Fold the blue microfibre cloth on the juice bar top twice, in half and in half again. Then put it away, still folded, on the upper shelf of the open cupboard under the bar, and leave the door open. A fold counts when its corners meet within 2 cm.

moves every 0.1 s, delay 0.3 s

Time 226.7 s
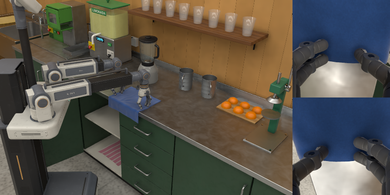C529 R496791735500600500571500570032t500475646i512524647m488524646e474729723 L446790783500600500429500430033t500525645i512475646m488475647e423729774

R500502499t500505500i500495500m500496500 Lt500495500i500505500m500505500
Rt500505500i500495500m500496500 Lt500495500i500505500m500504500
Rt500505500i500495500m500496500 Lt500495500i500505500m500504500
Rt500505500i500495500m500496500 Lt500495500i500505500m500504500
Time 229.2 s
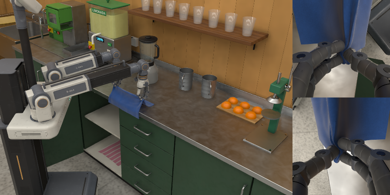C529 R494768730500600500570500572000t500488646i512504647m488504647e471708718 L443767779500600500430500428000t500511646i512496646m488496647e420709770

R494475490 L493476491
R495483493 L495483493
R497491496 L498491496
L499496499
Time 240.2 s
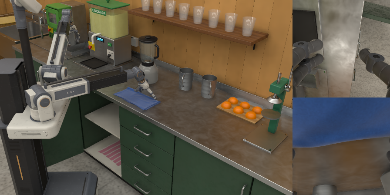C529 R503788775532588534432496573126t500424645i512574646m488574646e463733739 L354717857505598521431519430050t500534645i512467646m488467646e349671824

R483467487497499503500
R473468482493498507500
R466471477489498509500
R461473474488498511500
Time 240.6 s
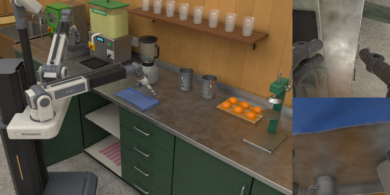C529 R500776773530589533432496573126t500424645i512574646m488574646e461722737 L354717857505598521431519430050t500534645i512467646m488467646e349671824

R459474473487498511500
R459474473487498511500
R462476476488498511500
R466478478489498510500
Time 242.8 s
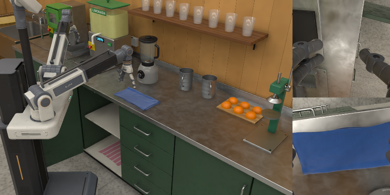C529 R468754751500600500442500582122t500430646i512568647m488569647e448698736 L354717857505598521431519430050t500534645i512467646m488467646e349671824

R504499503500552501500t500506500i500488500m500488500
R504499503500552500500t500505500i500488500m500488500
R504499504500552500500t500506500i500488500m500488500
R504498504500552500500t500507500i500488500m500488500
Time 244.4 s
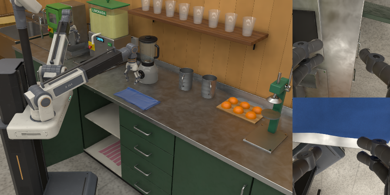C529 R475754759500600500576500435049t500465645i512530646m488530646e456697743 L354717857505598521431519430050t500534645i512467646m488467646e349671824

hold
R504515503501500499500
R508532507502500498500
R512543509503500497500
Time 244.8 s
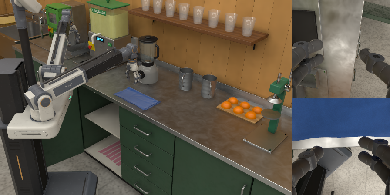C529 R475754759500600500572500431049t500466645i512532646m488532646e456697744 L354717857505598521431519430050t500534645i512467646m488467646e349671824

R513546510503500496500
R512543509502500497500
R509536507502500497500
R506526504
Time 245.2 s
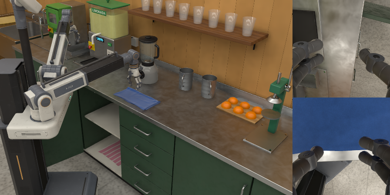C529 R479768763503600502572500431049t500466645i512532646m488533646e458707745 L354717857505598521431519430050t500534645i512467646m488467646e349671824

R503518502
R502514501501500499500
R500513500
R500512499
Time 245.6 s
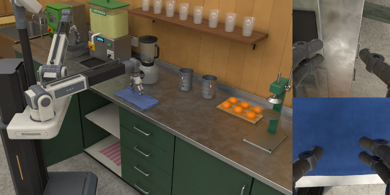C529 R483784766506600504572499431049t500466645i512532646m488533646e460723747 L354717857505598521431519430050t500534645i512467646m488467646e349671824

R500510499
R500506499
hold
hold
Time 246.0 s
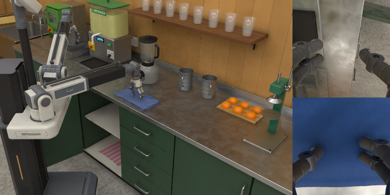C529 R483789766506600505572499431049t500466645i512532646m488533646e460728747 L354717857505598521431519430050t500534645i512467646m488467646e349671824

R498500498500500501500
R497501497499500502500
R497501496498500503500i500501500
R496501495497500503500i500501501m500501501
R497501496498500502500
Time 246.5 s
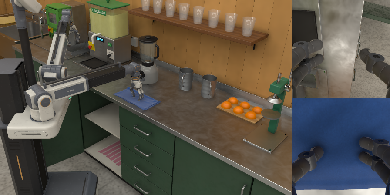C529 R483790766505600504572499431049t500466645i512532646m488533646e460728747 L354717857505598521431519430050t500534645i512467646m488467646e349671824

Ri500501501
R499501499500500501500
Ri500501500
Rt500504500i500496500m500496500
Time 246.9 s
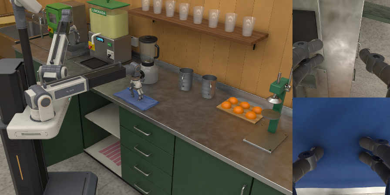C529 R482790765503600502572499431049t500466645i512533647m488533647e461728748 L354717857505598521431519430050t500534645i512467646m488467646e349671824

Rt500505500i500495500m500495500
Ri500495500m500495500
Rt500505500i500495500m500495500
Rt500505500i500494500m500495500
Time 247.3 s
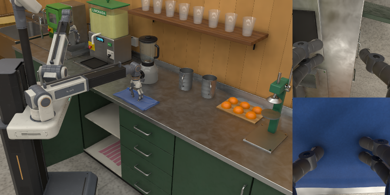C529 R482790765502600502572499431046t500468645i512531647m488531647e461728748 L354717857505598521431519430050t500534645i512467646m488467646e349671824

Rt500505500m500495500
Rt500505500i500494500m500495500
R500502499t500505500i500494500m500495500
Rt500505500m500495500
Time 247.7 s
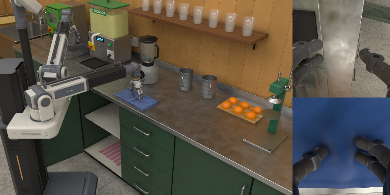C529 R482790765502600502572499431036t500473645i512526647m488526647e461728748 L354717857505598521431519430050t500534645i512467646m488467646e349671824

Rt500505500i500495500m500495500
R499501499t500505500i500495500m500495500
Rt500505500i500495500m500495500
Rt500505500i500495500m500496500
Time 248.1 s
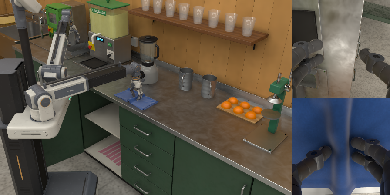C529 R482790765502600502572500431025t500479645i512520647m488521646e461728748 L354717857505598521431519430050t500534645i512467646m488467646e349671824

Rt500505500i500495500m500496500
Rt500505500i500495500m500496500
Rt500505500i500495500m500496500
Rt500505500i500495500m500496500
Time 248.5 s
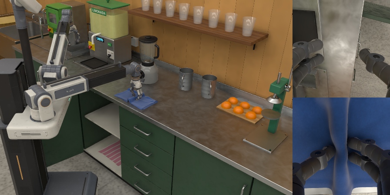C529 R482790765502600502572500431015t500484645i512515647m488516646e461728747 L354717857505598521431519430050t500534645i512467646m488467646e349671824

Rt500505500i500494500m500496501
Rt500504499i500494499m500496500
R500502499t500501499i500493499m500495500
Ri500497499m500494499
hold
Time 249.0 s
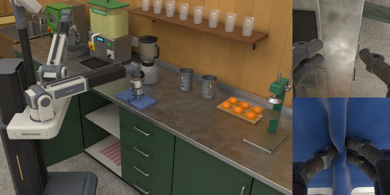C529 R482790765502600502572500431008t500486646i512511647m488512647e461728747 L354717857505598521431519430050t500534645i512467646m488467646e349671824

R499500499m500494499
R498488498t500502499
R497473497m500494499
R496460495m500494499
R496455494t500502499m500494499
R495454494m500493499
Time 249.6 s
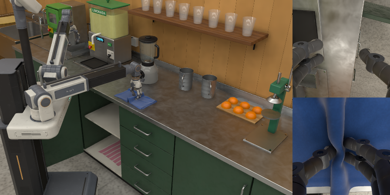C529 R482788764502600502572500431008t500485646i512510647m488509647e461727747 L354717857505598521431519430050t500534645i512467646m488467646e349671824

R494454494500499500500m500493499
R491457494500494500500t500511496i500493497m500492496
R489461494499486500500t500520492i500486494m500487493
R485464494499476500500t500526487i500482491m500482489
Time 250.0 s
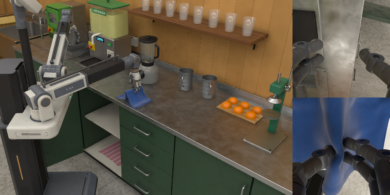C529 R480771763502600502572500431008t500483646i512510647m488507648e459712745 L354717857505598521431519430050t500534645i512467646m488467646e349671824

R481467495499467500500m500482490
R476475497499459500500
R474484499499452500500
R473491501499449500500i500485493
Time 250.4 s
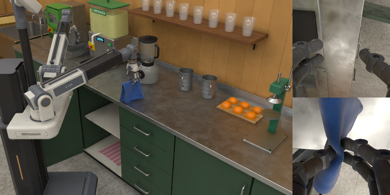C529 R475752760502600501588499452003t500486646i512507646m488505647e453695743 L354717857505598521431519430050t500534645i512467646m488467646e349671824

R472495503500448500500
R472497504500448500500
R472499504499448499500
R472499504499448499500t500522489
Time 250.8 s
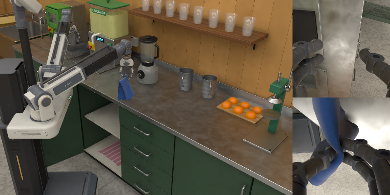C529 R464747761501600501598499519002t500487645i512506646m488505646e443691743 L354717857505598521431519430050t500534645i512467646m488467646e349671824

R472499503500448500500
R472499504500448501500
R472499504499448500500
R471500505499448500500
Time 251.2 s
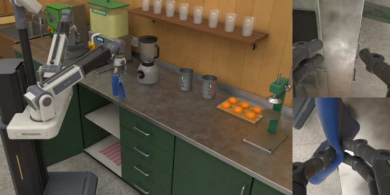C529 R452746763502600501558498582001t500487645i512506646m488504646e432692744 L354717857505598521431519430050t500534645i512467646m488467646e349671824

R472501505500448500500
R473502506500447500500
R473502506500447500500
R473503507500448500500
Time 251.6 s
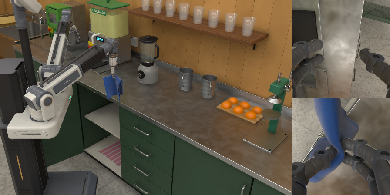C529 R440747765500600500485500599001t500487645i512506646m488504646e422692746 L354717857505598521431519430050t500534645i512467646m488467646e349671824

R473504508500448500500
R474505508500448500500
R474505508500448501500
R474505508500448501500
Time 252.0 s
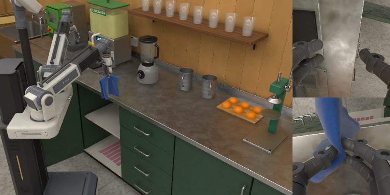C529 R428748768500600500421500561001t500487645i512506646m488504646e412694748 L354717857505598521431519430050t500534645i512467646m488467646e349671824

R474505509501449500500
R474505509501454500500
R474505508501461500500
R476504507500472500500
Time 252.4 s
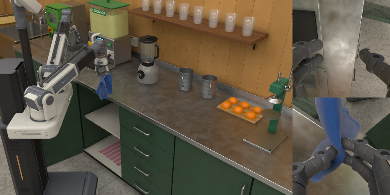C529 R417751772499600500401499490001t500487645i512506646m488504646e403696752 L354717857505598521431519430050t500534645i512467646m488467646e349671824

R479503506500481500500
R487501503500490500500
hold
hold
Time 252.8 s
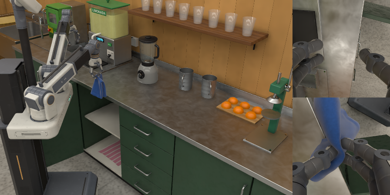C529 R408753776499600500416499446001t500487645i512506646m488504646e397698754 L354717857505598521431519430050t500534645i512467646m488467646e349671824

hold
hold
hold
hold
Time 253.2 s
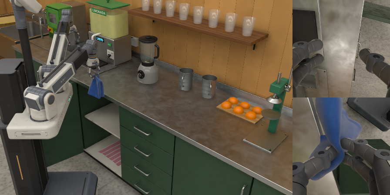C529 R404754777499600499421499438001t500487645i512506646m488504646e394699755 L354717857505598521431519430050t500534645i512467646m488467646e349671824

R496509491501499500500
R492520484
R492530484
R495537489500500499500
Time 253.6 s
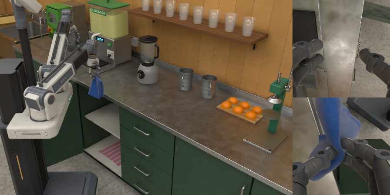C529 R404754777499600500421499439001t500487645i512506646m488504646e394700753 L354717857505598521431519430050t500534645i512467646m488467646e349671824

R498543496
R503544502
R511536511502500499500
R519526519504500498500
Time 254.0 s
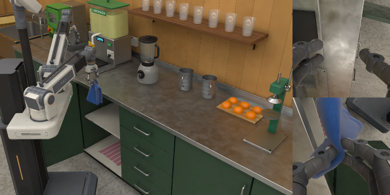C529 R402769771500600500421500438001t500487645i512506646m488504646e391713748 L354717857505598521431519430050t500534645i512467646m488467646e349671824

R524514525505500497500
R526505527505500497500
R527500528505500497500
R527500529505499497500
